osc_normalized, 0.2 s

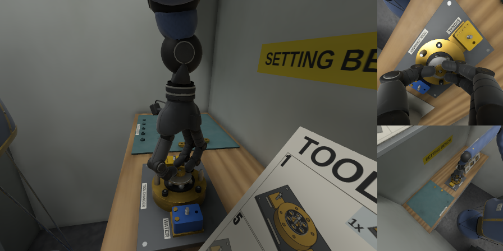R 559 -349 74, 0 0 -100, 94 33 0, 14, tips 0 -21 157, 15 12 159, -15 20 161. Camera 394 -650 328, 49 79 -37, 86 -51 5

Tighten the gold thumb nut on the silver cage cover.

[-0.004, -0.004, -0.003, -0.002, -0.005, -0.012, 1.00, 0.000, -0.039, 0.025, 0.000, 0.028, 0.019, 0.000, 0.039, 0.023]
